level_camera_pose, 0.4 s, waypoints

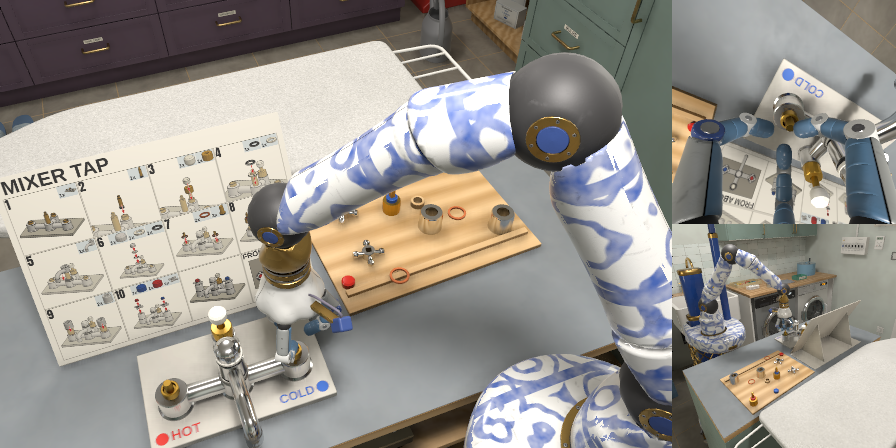R -77 767 493, 0 100 0, -94 0 -33, 25, tips 0 -21 133, 18 10 133, -18 10 133. Base. Camera 853, -2 73 68, 100 3 0
R481692373500600500406500467025t500500500i500500500m500500500 B500500500

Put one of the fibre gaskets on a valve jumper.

R506690401500600500406500467044t500490499i508504500m492505500
